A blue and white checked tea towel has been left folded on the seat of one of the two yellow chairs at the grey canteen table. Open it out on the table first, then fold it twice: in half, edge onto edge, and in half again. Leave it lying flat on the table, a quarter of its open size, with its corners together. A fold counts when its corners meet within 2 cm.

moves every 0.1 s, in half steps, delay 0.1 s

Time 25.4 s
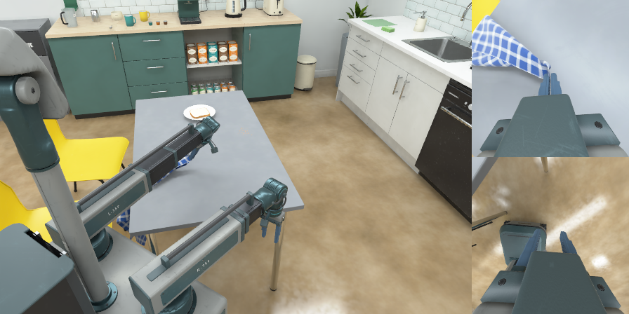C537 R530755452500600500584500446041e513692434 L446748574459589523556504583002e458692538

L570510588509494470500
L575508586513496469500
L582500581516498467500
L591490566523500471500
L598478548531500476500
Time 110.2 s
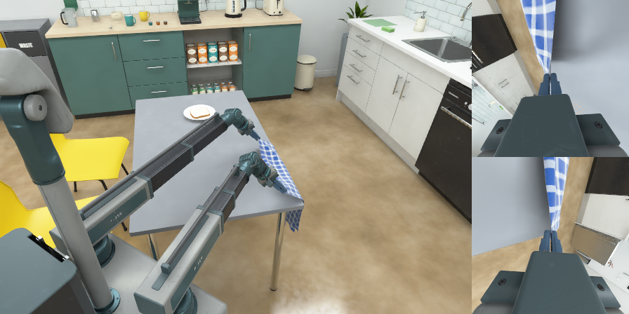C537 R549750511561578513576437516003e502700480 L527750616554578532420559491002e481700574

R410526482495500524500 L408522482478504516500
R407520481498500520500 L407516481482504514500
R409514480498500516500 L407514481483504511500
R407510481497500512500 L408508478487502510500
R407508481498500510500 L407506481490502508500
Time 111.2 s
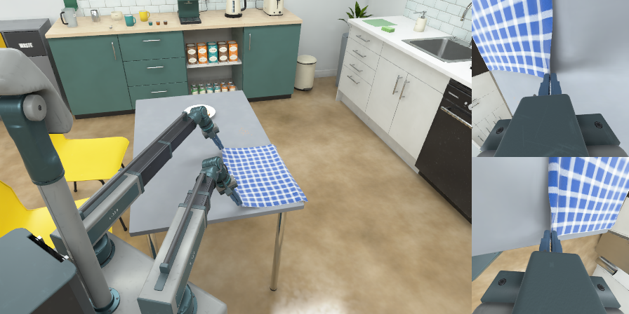C537 R500757501542590509588457519003e471700471 L478757606542590509411543483002e445700576

R409498480 L410496482
R409498480 L412496481500500500500
R413498480 L413496480
R428500485 L428498485
R450500489 L450498489
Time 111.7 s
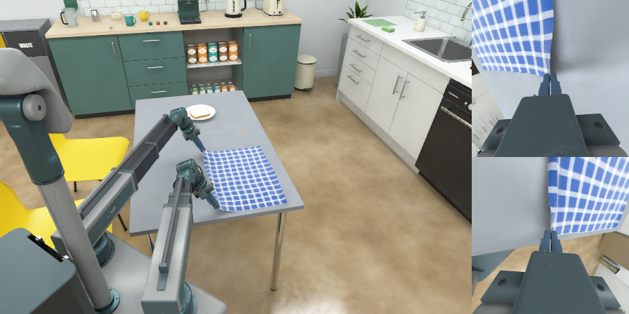C537 R476757496542590509588457519003e452700466 L454757601542590509411543482002e424700571

R474500494 L474498494
hold
hold
hold
hold
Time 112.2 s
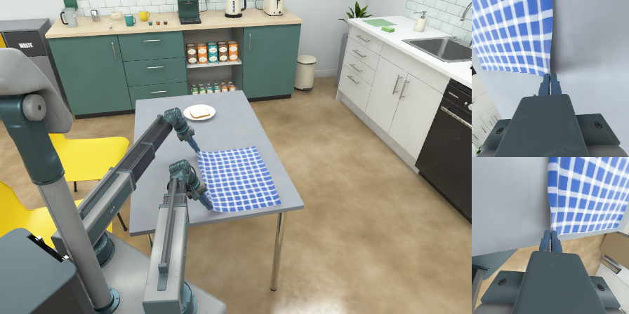C537 R471757495542590509589457519003e447700465 L449757600541591509411542482002e418700570

hold
hold
hold
R499498498500500500528 L501496497500500500528
hold
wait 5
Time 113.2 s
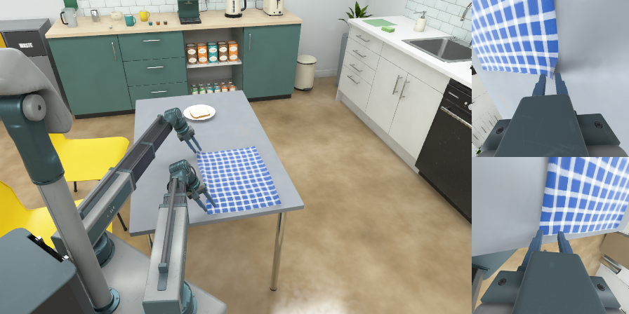C537 R471757495542591509589458519031e447700465 L449757600542591509411542482026e418700570

hold
hold
L499496498
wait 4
R501496497 L499494498
R501484497e500488500 L499484498e500488500
R499468498e500470500 L501466497e500470500
R499456498e500460500 L501454497e502460499
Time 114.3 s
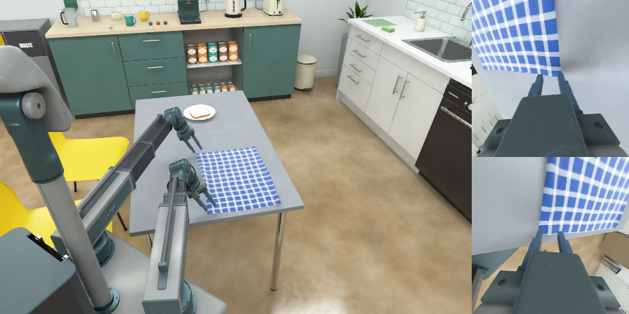C537 R471756495542590509589457519031e447699465 L449756600541591509411542482030e418699570

R499458498e500460500 L501456497e500460500
R501470497e500472500 L499470498e501472502
hold
hold
hold
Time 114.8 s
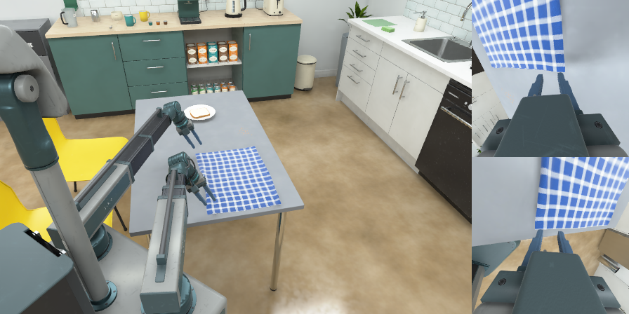C537 R471749495542590509589457519031e447692464 L449749600541591509411542482030e418692570

R499498498
hold
R503498503501496502500 L502496495498498501500
R517500515500488504500 L503498486494490502500
R531502528500480506500 L504500474491482504505
R540504539504472509500 L507502465490474507500
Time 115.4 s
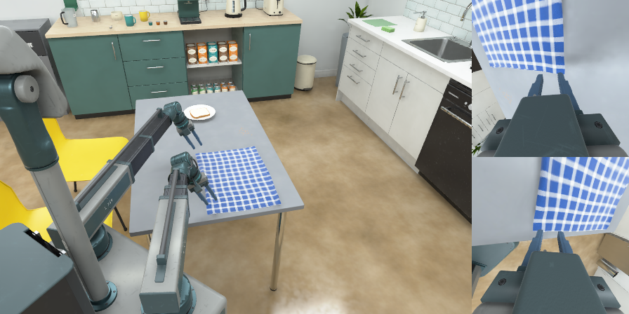C537 R473749497539591511588459524031e449692465 L449749598540591508412541477030e419692569

R545504544505466511503 L509504459488470507508
R548504547505464513500 L508504458486470508500
R548504547504466514504 L507504460485468506503
R548504547501466513500 L507502460488468507500
R546502548499464513505 L508502458488468507503
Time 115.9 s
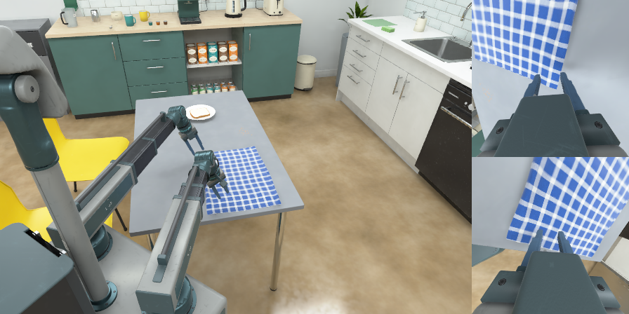C537 R486751510523594523581468549035e466692470 L451751588533594507420531449041e424692560

R546502548498464512500 L506502458488468507500
R549502549497464512500 L506502458488468507504
R549504549494466511500 L508504458488468507500
R549504549493466509500 L508502458490466508503
R549502549492464508500 L506502458490466508500
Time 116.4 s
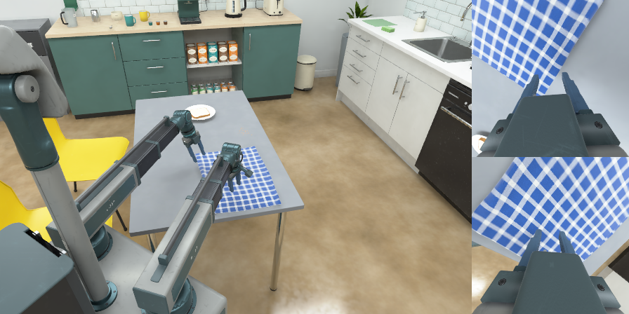C537 R498753524505597524564479574036e486692483 L454753577524597505438520424051e430692551

R549500549492464506504 L506500458490466508503
R550500551491464504500 L508500458490466508500
R551500550489464500505 L507500456490466508504
R550500551490464498500 L507500456493464509500
R550500551490464498500 L507500456493464509503
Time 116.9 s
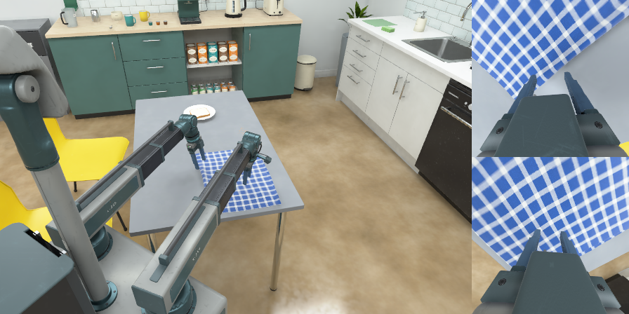C537 R512754538495599515536488593041e505692503 L456754566516599503465509407058e436692542

R551498550490464498500 L507498456493464509500
R552498552491466495503 L506498458493466509504
R550498551492466492500 L508498458495466509500
R550498551492464492500 L507498456495464509503
R550496551493464494500 L507498456496464510500
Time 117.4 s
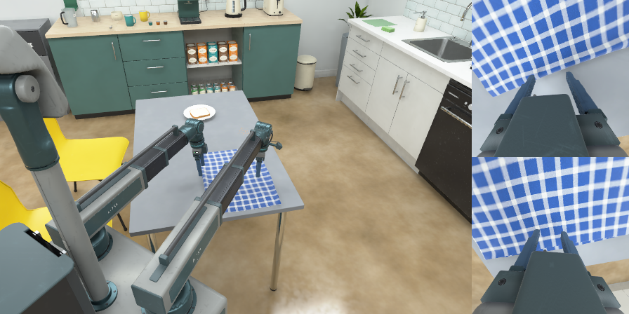C537 R525755552496600505503495600044e518692524 L458755555507600502496502400068e442692532

R548496547495468493500 L507496460498466510500
R537496536495474493500 L506496467499474507500
R525496522498482494500 L501496478498482505500
R511496511 L502496488
hold
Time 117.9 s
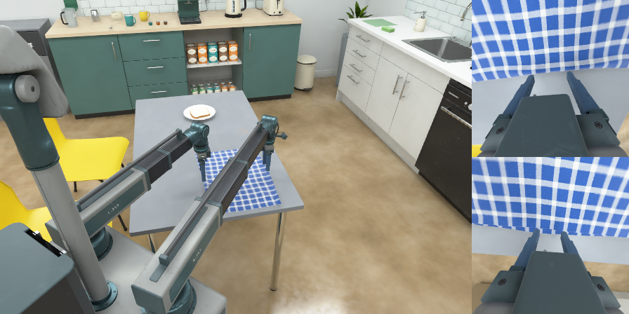C537 R535755562500600500479500598044e525692539 L460755547500600500521500402068e447692525

hold
hold
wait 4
R513496501 L506496504504500483500
R524496505500498500500 L512492508507500471500
R519496503 L509492505504500479500
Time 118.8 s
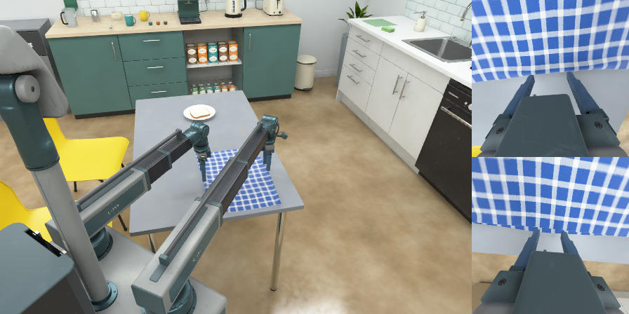C537 R536755562500600500479500598044e526692539 L460755547504600501521500402068e445692524

R504494500
hold
L499496498502500499500
hold
hold
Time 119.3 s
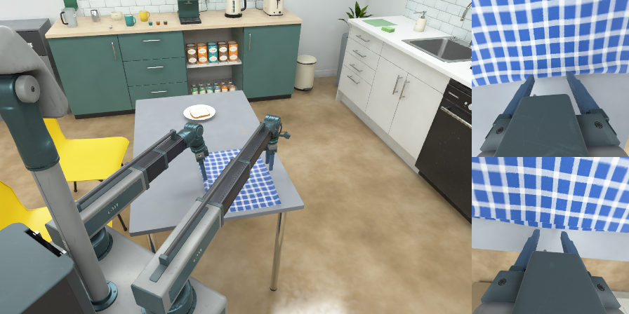C537 R538755563500600500479500598044e529692540 L461754548514599503521500402068e441692524

R499496498
R499506498e503510501 L499506498e501510502
R499522498e503526501 L499522498e501526502
R500536500e503540501 L499536498e501540502
R500536500e503540503 L500538500e502540504
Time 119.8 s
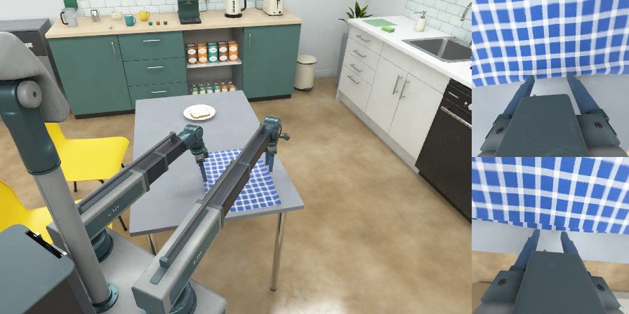C537 R538758563500600500479500598044e529694540 L461758548514599503521500402068e441694523

R499526498e503530501 L500526500e502530504
L499510498
R499498498
hold
hold
hold
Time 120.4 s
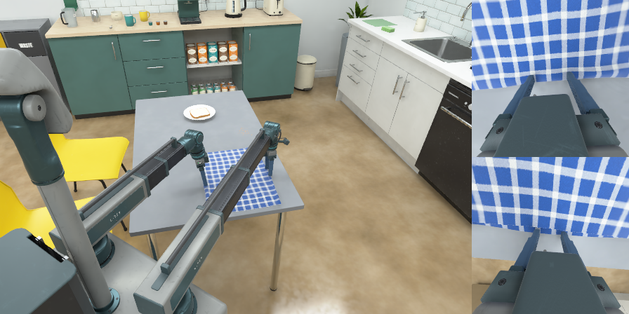C537 R538763563500600500479500598044e529700540 L461763548514599503521500402068e441700523

hold
hold
L500500500
hold
hold
R500498500500500500493 L500500500500500500490
hold
hold
R500498500500500500504
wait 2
R499498498500500500492 L501498497500500500490
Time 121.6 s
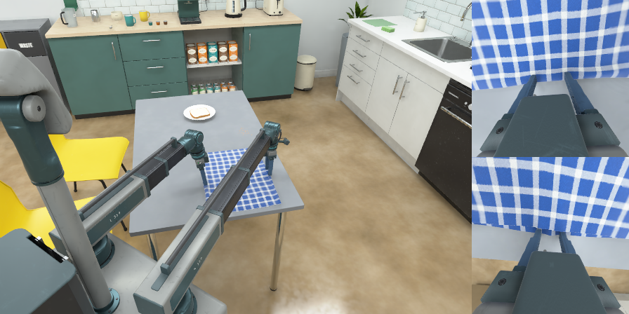C537 R538763563500600500479500598038e529701540 L461763548514599503521500402058e441701524

L501498497500500500490
L500498500500500500497
R500498500
hold
L499498498500500500508
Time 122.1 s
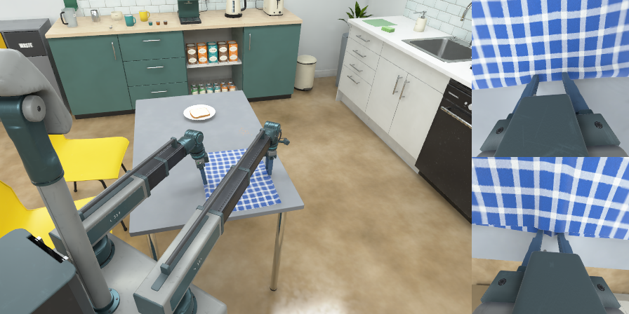C537 R538763563500600500479500598030e529701540 L461763548514599503521500402048e441701524

hold
hold
R502498499499500498492 L502498499500500500490
hold
hold
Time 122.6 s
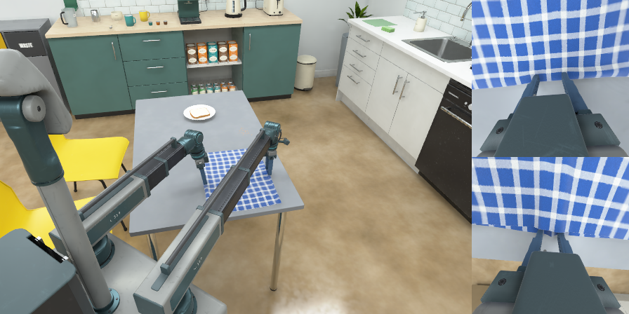C537 R538763563500600500479500598030e529701540 L461763548514599503521500402046e441701524

L500498500
hold
L500498500500500500497
hold
hold
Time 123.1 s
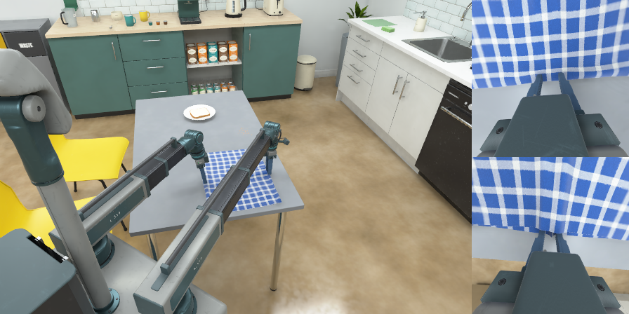C537 R538763563500600500479500598023e529701540 L461763548514599503521500402033e441701524

R500498500500500500492 L500498500500500500490
hold
hold
hold
hold
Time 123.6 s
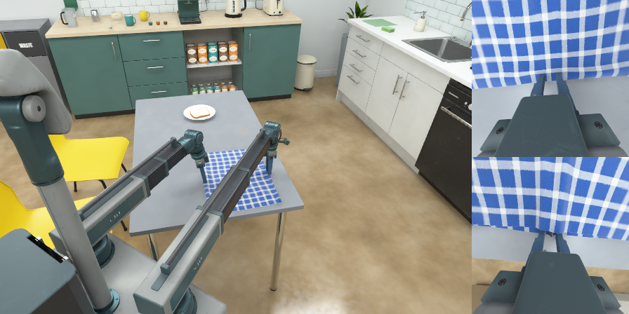C537 R538763563500600500479500598023e529701540 L461763548514599503521500402023e441701524

R502498499
R502498499499500498493 L500498500500500500490
L500498500500500500490
L500498500500500500490
hold
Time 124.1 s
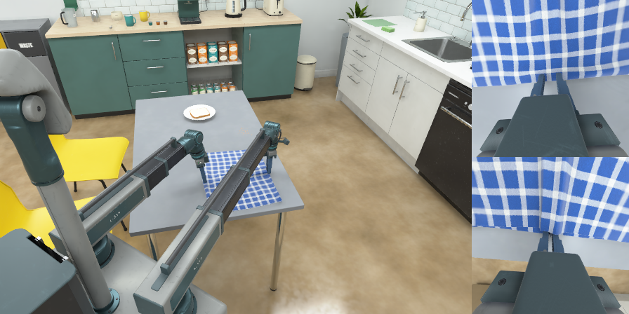C537 R538763563500600500479500598007e529701540 L461763548514599503521500402023e441701524

hold
L501498497501500502495
hold
L500498500500500500500
L500498500
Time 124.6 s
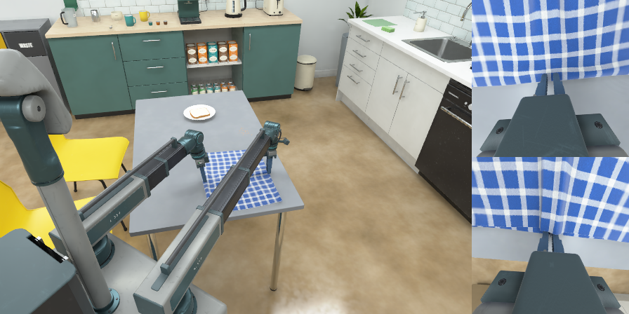C537 R538763563500600500479500598007e529701540 L461763548513599503521501402011e441701523

R500498500500500500495 L500498500500500500494
L502498499500500500494
hold
hold
hold
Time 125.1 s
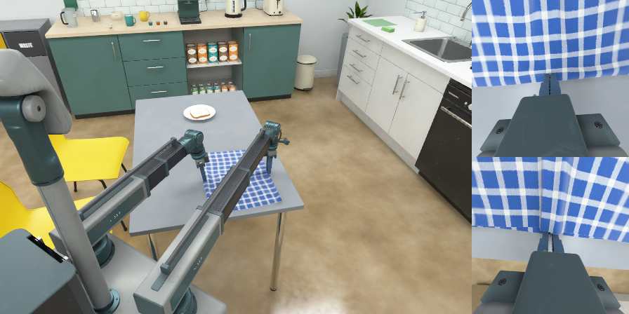C537 R538763563500600500479500598007e529701540 L461763548514599503521500402001e441701524

R501498497
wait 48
R501494497 L500494500
R501488497e497488499 L500488500e500488500
R499484498e497488499 L499486498e500488500
hold
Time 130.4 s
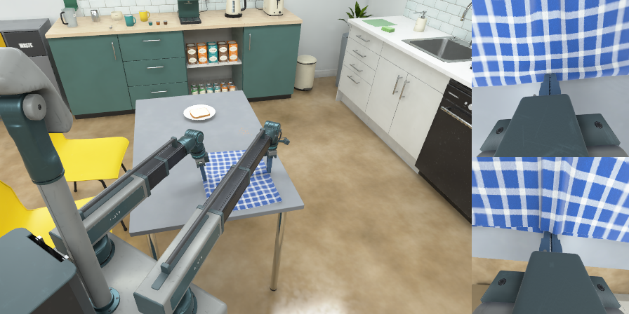C537 R538763563500600500479500598002e529700540 L462762548514599503521500402001e441700524

R499494498
hold
hold
hold
R499496498506500500500 L499496498499500503513
R499494498512500502500 L499498498499500507536
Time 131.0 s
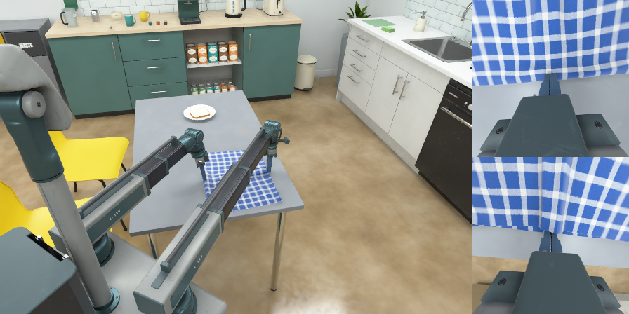C537 R538762563500600500479500598002e529699540 L461761548514599503521500402001e441699523

R499494498517500504500 L499498498499500509500
R500492500519500505500 L499498498498500512540
R499490498521500504500 L497498499498500512540
R501488497521500504500 L499498498498500512540
R501488497517500504500 L498496496498500510540
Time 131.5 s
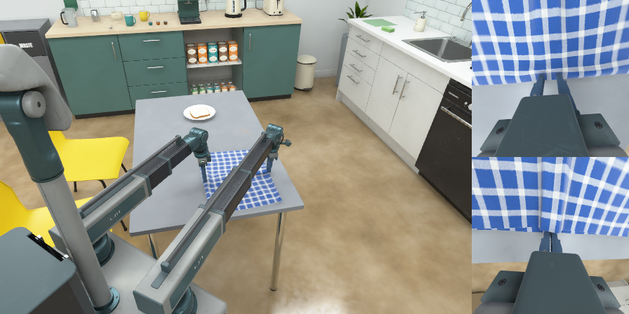C537 R538761563497599516479483596002e530699531 L461762548504600501521501402032e445699525

R499490498512500502500 L499496498499500507531
R498492501507500501500
hold
hold
hold
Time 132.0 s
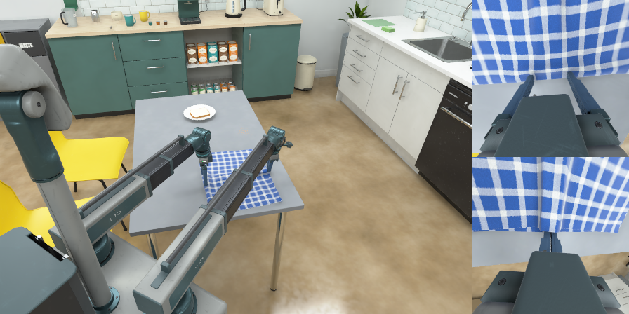C537 R538760563495597524479476595002e531699525 L461762548500600501521500402070e448699525

hold
hold
R499496498
L501496497
hold
L501496497
R499496498
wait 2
R499498498 L500498500
R499502498 L500502500
R499504498 L499506498
hold
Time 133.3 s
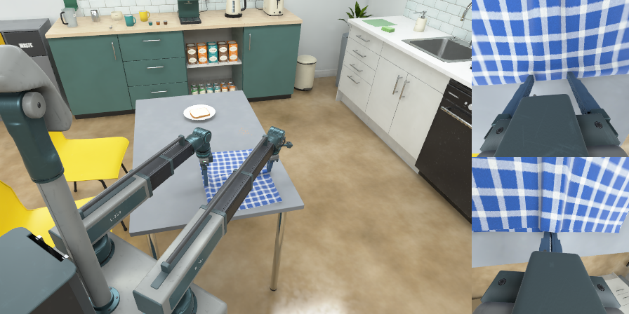C537 R538761563495597524479476595002e531699525 L462762548500600501521500402070e449699525

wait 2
R500496500
hold
R499498498 L499498498
R499500498 L499500498
hold
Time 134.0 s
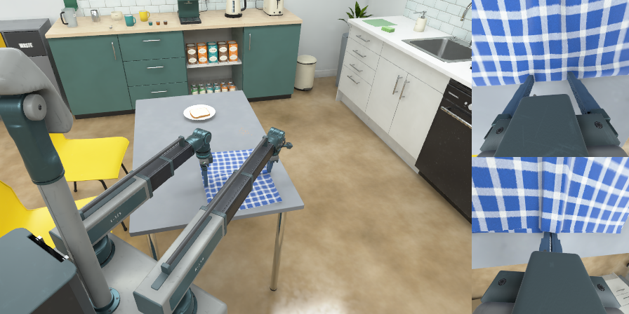C537 R538761563495597524479476595002e531700525 L462763547500600501521501402070e449700525

L499498498498500501500
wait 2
L499498498498500501490
L499498498498500501490
L499498498498500501490
hold
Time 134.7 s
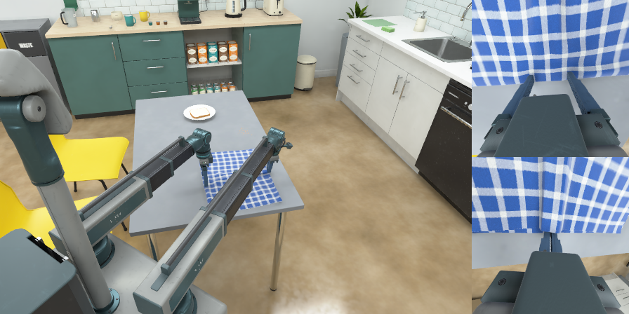C537 R538761563495597524479476595002e531701526 L462763547500600501521501402070e449701526

L500498500498500501497
hold
hold
hold
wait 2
L499498498500500500490
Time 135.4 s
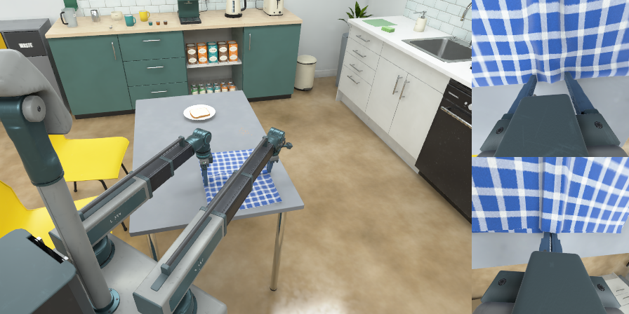C537 R538761563495597524479476595002e531701526 L462763547500600501521501402058e449701526

L499498498500500500490
L500498500498500501497
hold
L500498500498500501490
hold
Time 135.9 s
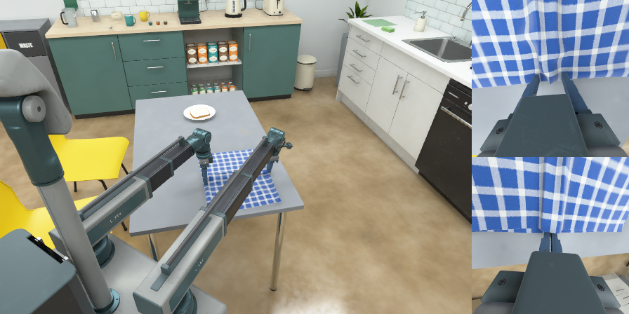C537 R538761563495597524479476595002e531701526 L462763547500600500521500402046e449701526

L499498498500500500497
hold
L499498498498500501490
hold
L500498500498500501497
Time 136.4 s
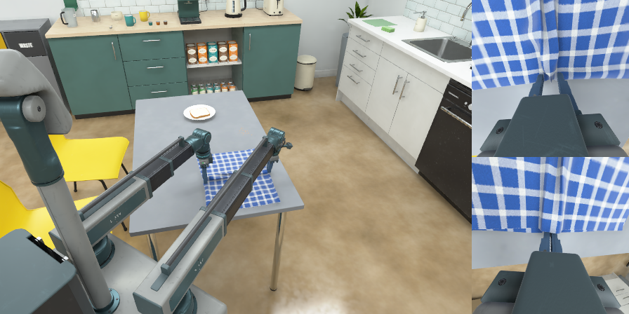C537 R538761563495597524479476595002e531701526 L462763547501600501521500402025e448701525

hold
L500498500498500501490
L500498500500500500490
L499498498500500500497
hold
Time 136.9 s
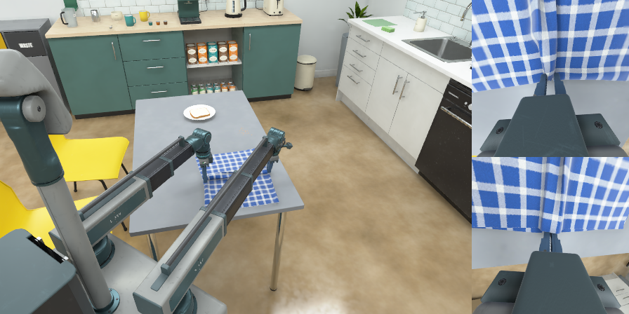C537 R538761563495597524479476595002e531701526 L462763547501600501521501402014e448701526

L500498500499500503494
L500498500499500503494
L498498501
hold
hold
hold
